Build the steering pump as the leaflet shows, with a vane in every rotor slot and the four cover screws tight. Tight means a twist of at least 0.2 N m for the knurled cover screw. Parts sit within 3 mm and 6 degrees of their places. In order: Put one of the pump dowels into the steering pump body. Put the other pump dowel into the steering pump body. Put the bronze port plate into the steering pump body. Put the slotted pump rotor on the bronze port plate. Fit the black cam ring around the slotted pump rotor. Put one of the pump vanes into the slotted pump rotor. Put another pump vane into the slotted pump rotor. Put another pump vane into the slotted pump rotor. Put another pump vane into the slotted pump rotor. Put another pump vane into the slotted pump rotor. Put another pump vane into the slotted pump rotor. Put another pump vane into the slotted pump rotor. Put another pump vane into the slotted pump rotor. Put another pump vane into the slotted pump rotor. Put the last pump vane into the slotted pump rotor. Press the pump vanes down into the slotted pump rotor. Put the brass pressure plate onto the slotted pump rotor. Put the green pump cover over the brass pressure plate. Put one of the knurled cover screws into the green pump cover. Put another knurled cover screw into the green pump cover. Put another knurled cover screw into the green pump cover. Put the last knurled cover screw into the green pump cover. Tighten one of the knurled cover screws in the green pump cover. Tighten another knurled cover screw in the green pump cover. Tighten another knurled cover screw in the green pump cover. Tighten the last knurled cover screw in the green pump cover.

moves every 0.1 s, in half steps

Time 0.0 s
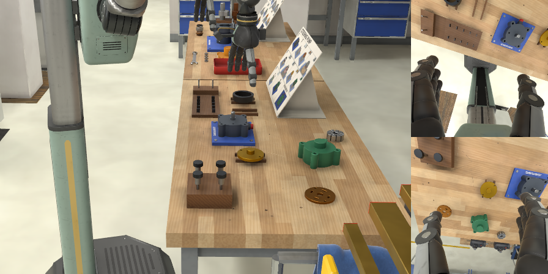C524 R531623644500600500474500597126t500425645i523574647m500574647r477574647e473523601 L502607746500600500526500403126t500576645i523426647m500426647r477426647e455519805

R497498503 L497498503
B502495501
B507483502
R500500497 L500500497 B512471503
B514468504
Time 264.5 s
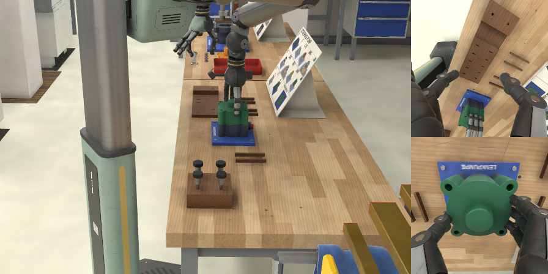C524 R527673707500600502490498600088t500447645i523550647m500553646r477545646e573565660 L497646787500600500592500538069t500544645i523398629m500458647r477398629e434544810

R503500497500502500500
R503500497
hold
R501498499500500500500
Ri500475497
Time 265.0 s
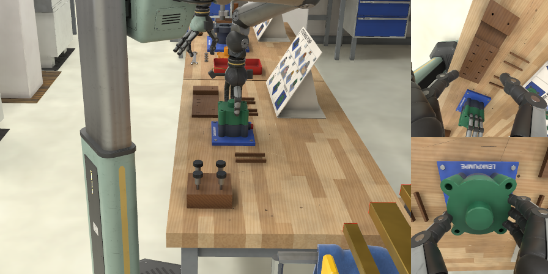C524 R528672707500600503491497600088t500447644i523549647m500553646r477544646e573565659 L497646787500600500592500538069t500544645i523398629m500458647r477398629e434544810

R500498497
hold
Rt500543493m500477500r500480498
R499500499i500475498
hold
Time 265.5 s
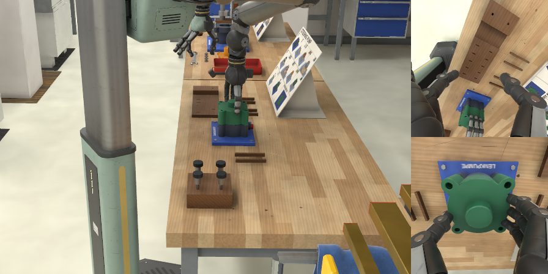C524 R528672707500600502491498600089t500446644i523550647m500553646r477544646e573564659 L497646787500600500592500538069t500544645i523398629m500458647r477398629e434544810

R500496497t500543493
hold
hold
Rm500477499
Rt500529490i500478496m500479496r500479496
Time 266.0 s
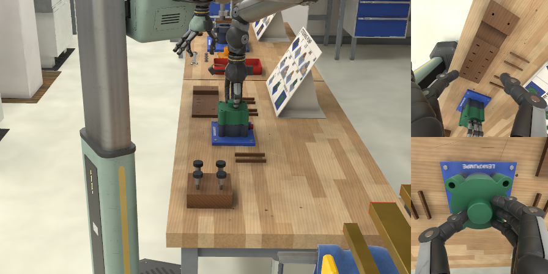C524 R528669706500600503491497600040t500476641i523526645m500534645r477525644e573563658 L497646786500600500592500538069t500544645i523398629m500458647r477398629e434544810

R500516500t500526490i500481496m500479496r500482496
Rt500524491i500484497m500480497r500485497
R500514503t500522491i500485497m500482497r500491498
R500518503t500515495i500490498m500488499r500498500
Rt500504499i500498500m500498500r500504501
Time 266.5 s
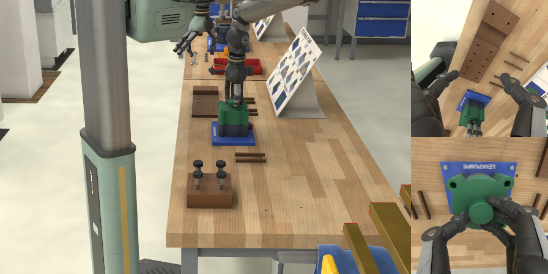C524 R528669706499600503491497599030t500480641i523520644m500528644r477508641e574563658 L497646786500600500592500538069t500544645i523398629m500458647r477398629e435544810

Rt500501499i500501499m500501499r500506501
Rt500500499i500501500m500502500r500505501
Ri500502500r500504500
Rt500500501m500503501r500503500
Rt500499501i500506501m500506501r500505500
